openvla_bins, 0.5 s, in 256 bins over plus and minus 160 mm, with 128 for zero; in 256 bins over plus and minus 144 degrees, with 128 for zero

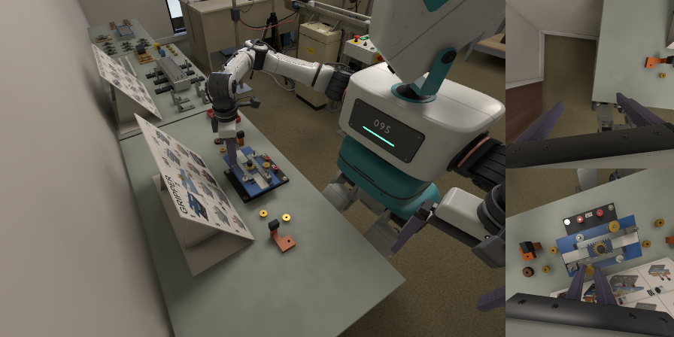R -66 -35 796, 5 68 73, 7 73 -68, 22. L 325 180 418, 5 68 73, -70 -50 51, 128. Base. Camera 651, -5 -68 -73

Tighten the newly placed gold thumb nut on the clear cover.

128 128 128 131 163 166 0 128 128 128 128 128 128 255 128 128 128
